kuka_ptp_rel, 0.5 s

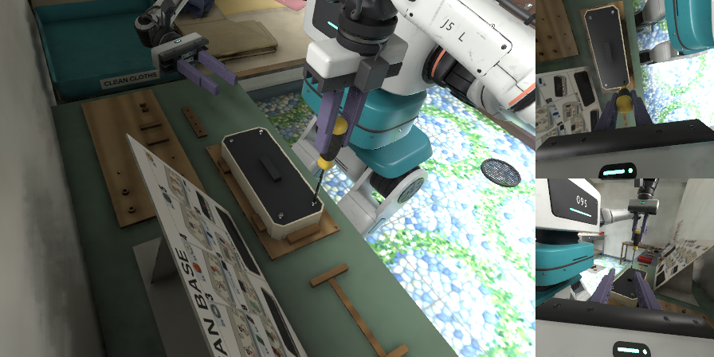R joints 73 69 -93 103 -8 69 74, 352 -123 145, -25 97 -7, 97 25 0, 44. L joints 114 49 -79 121 120 -106 -19, 323 188 214, 0 1 -100, -99 12 1, 29. Torso joints 275. Base. Camera 672 467 583, -42 -52 -74, -83 55 9

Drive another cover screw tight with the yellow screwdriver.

R: GRIP(43.8)
L: PTP_REL {A1 -1.39, A2 0.13, A3 1.71, A4 0.22, A5 -0.34, A6 -0.72, A7 -8.44}
L: GRIP(0.3)
